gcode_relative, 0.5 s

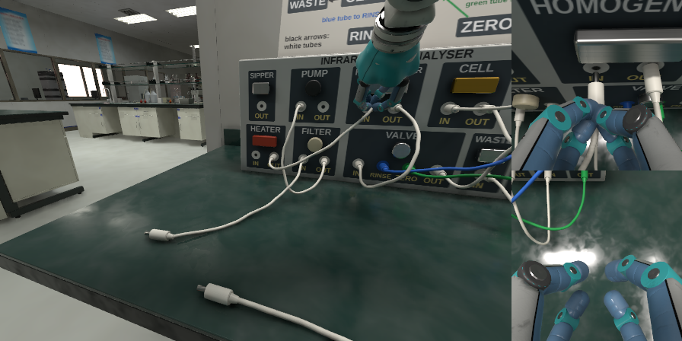R 449 -369 228, 57 0 -82, -57 -71 -40, 22, tips 0 -18 123, 18 0 123, 0 18 123, -18 0 123. L 636 -42 186, 75 0 -66, 46 -72 52, 0, tips 0 2 121, 6 0 124, 0 -10 123, -9 0 123. Base. Head 19 19. Camera 166 30 194, 89 31 -33, 32 -95 0

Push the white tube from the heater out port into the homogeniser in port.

T1 G91 G1 X0.0 Y0.0 Z0.0 A0.0 B0.0 C0.0 S22.6
T2 G91 G1 X5.1 Y-0.6 Z1.4 A-0.4 B0.8 C0.0 S0.0
